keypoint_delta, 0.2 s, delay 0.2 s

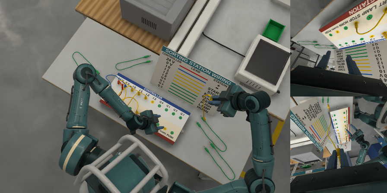R 274 988 276, -45 86 25, -49 -1 -87, 10. L 85 1316 254, 59 79 17, -27 0 96, 50. Base. Camera 1511, 1 96 28, 100 -1 0

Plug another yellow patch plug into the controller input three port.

R498500499494500492505500510 L500500500 B500500500
